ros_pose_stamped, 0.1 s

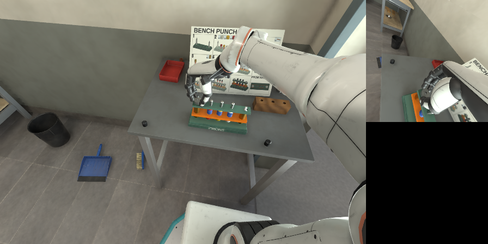R 511 207 130, -1 0 -100, 69 73 0, 22, tips 21 44 177, 34 87 178, 9 88 178, -14 61 80, -31 60 72. Base. Camera 16 171 597, 62 12 -78, 19 -98 0
pose: {position: {x: 0.5113, y: 0.2071, z: 0.1299}, orientation: {x: -0.369, y: -0.929, z: 0.000, w: 0.004}}
gripper: {position: 0.0219}
thumb: {thumb_x: 0.0207, thumb_y: 0.0444, thumb_z: 0.1766}
index: {index_x: 0.0336, index_y: 0.0872, index_z: 0.1780}
middle: {middle_x: 0.0087, middle_y: 0.0879, middle_z: 0.1781}
ring: {ring_x: -0.0140, ring_y: 0.0605, ring_z: 0.0796}
little: {little_x: -0.0309, little_y: 0.0596, little_z: 0.0723}
base: {forward: 0.0000, left: 0.0000, turn_left: 0.000}

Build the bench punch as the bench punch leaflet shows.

pose: {position: {x: 0.5101, y: 0.2072, z: 0.1293}, orientation: {x: -0.464, y: -0.886, z: 0.002, w: -0.002}}
gripper: {position: 0.0069}
thumb: {thumb_x: 0.0224, thumb_y: 0.0569, thumb_z: 0.1734}
index: {index_x: 0.0325, index_y: 0.0806, index_z: 0.1759}
middle: {middle_x: 0.0086, middle_y: 0.0806, middle_z: 0.1753}
ring: {ring_x: -0.0146, ring_y: 0.0604, ring_z: 0.0793}
little: {little_x: -0.0303, little_y: 0.0596, little_z: 0.0723}
